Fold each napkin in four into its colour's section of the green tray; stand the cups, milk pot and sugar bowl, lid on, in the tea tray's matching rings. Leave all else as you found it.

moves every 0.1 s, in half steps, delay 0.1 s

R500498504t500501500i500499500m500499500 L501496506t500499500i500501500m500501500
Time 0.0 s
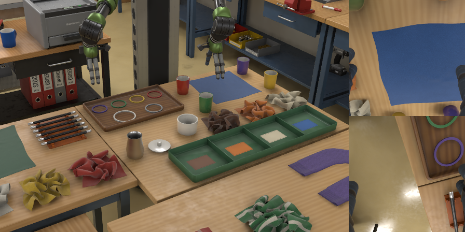C530 R414720711500600500533500405126t500425646i512574647m488574647e433640777 L547720728500600500468500595126t500575645i512426647m488426647e548621787

R504498504500498500500t500509500i500491500m500491500 L501498506500502500500t500491500i500509500m500509500
R511498507500492500500t500512500i500488500m500488500 L503500508500506500500t500488500i500512500m500512500
R521498510500484500500t500511500i500489500m500489500 L505504507500512500500t500489500i500511500m500511500
R530498513500476500500t500510499i500490499m500490499 L507506511500518500500t500489500i500511500m500511500
R540498515500470500500t500511500i500489500m500489500 L508508515500522500500t500489500i500511500m500511500
R546500519500462500500t500511500i500489500m500489500 L510512517500528500500t500489500i500511500m500511500
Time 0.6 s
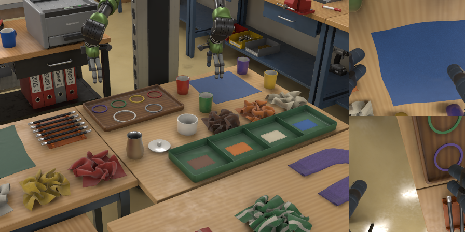C530 R416720712500600500539500408104t500438646i512560647m488560647e434641779 L547721728500600500473500596105t500562646i512439647m488439647e548620786

R553500522500458500500t500512500i500488500m500488500 L510512519500530500500t500489500i500511500m500511500
R555500522498456500500t500511500i500489500m500489500 L512512521500532500500t500489500i500511500m500511500
R555500522500456500500t500511500i500489500m500489500 L513512523498532500500t500489500i500511500m500511500
R555500522500456500500t500511500i500488500m500488500 L513512523498534500500t500489500i500512500m500512500
R555500522500456500500t500512500i500488500m500488500 L511512525500534500500t500489500i500512500m500512500
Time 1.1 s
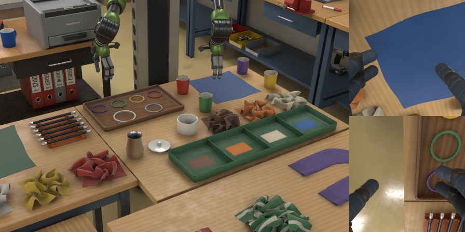C530 R426720715500600500563500422071t500455646i512544647m488544647e439645786 L549724731500600500492500600072t500545646i512456647m488456647e547621786

R557500524500456500500t500512500i500488500m500488500 L511512523500534500500t500488500i500512500m500512500
R557500524498456500500t500508500i500493500m500493500 L511512525500534500500t500488500i500511500m500511500
R557500524500456500500t500508498i500494499m500494499 L513510525500532500500t500492498i500506499m500506499
R555500524500456500500t500504500i500496500m500496500 L513510527500532500500t500496500i500504500m500504500
R555500524500456500500t500508498i500494499m500494499 L513508527500532500500t500493498i500505499m500505499
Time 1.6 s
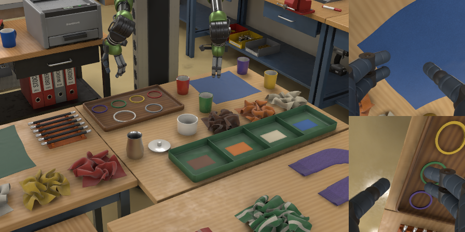C530 R437721719500600500583500444043t500470646i512530647m488530647e443647794 L551727735500600500516500599040t500529646i512471647m488471647e546627792

R555502526500456500500t500516496i500487497m500487497 L513508527500534500500t500486496i500511497m500511497
R555502526500454500500t500504499i500496499m500496499 L513506527500534500500t500496499i500503499m500503499
R557502525500454498500t500496502i500502501m500502501 L513504527500534500500t500504502i500498501m500498501
R557502525500456498500t500491503 L513504527498534498500
R557500525500456498500 L513504529500534498500
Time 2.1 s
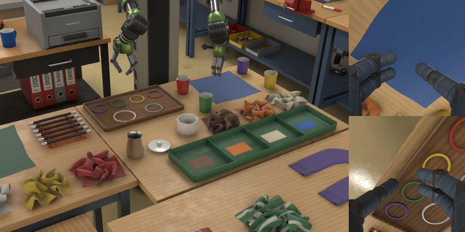C530 R448721724500600500596500473026t500479644i512522645m488522645e445649801 L554728740499600501538500593027t500521644i512477645m488477645e546633800

R556502528500456500500 L513504529500536500500t500502500
R558500527498456500500 L514502531500536500500
R558502529500456500500 L516500532500538500500
R558500527500456500500 L516500534500538500500
R558502529500456500500 L516500536500538500500
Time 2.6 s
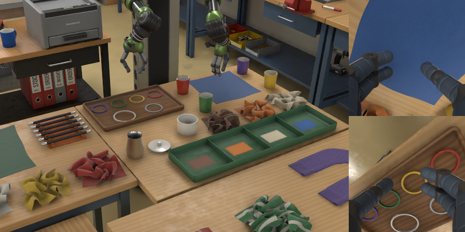C530 R459722728500600500600500503035t500473646i512526647m488526647e445650808 L557729745499600500559500580035t500527645i512474647m488474647e545639810

R558502529500454498500 L515502539500538500500
R560502529500454498500 L515502539498538498500
R560502529500456498500 L515502541498538498500
R560502529500456500500 L517500540500538498500
R560502529500456500500 L517500540500538500500
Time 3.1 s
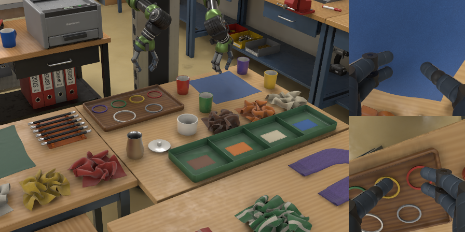C530 R470722733500600500595500530035t500473646i512526647m488526647e444650813 L559730751500600500577500564035t500527645i512474647m488474647e545645823

R558502529500456500500 L517500540500538500500
R558502529500456498500 L515500541500538500500
R556502530500456498500 L515500541500538500500
R556502530500456498500 L515500541500538500500
R556502528500456498500 L515500541500538500500
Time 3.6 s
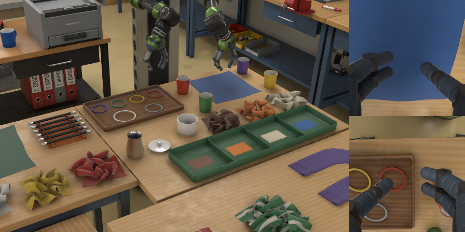C530 R483723739500600500580500560035t500473646i512526647m488526647e443651816 L563730760500600501592500540035t500527645i512474647m488474647e545649835

R553504526500454498500 L513500539500538500500
R551504526500454500500 L512500537498538498500
R549504524500456500500 L512500535498538498500
R549504524500456500500 L512500533500538500500
R547504525500456498500 L512498533500538500500
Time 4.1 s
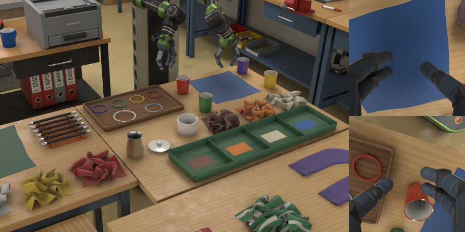C530 R494724744500600500558500582035t500473646i512526647m488526647e443651817 L566730767500600500599500514035t500527645i512474647m488474647e545650847

R547504525500456498500 L512498533500538500500
R545504523500456498500 L512498531498538500500
R545504523500456498500 L512498531498538500500
R545504523500456500500 L512498531500538500500
R545506523500454500500 L512498531500538498500
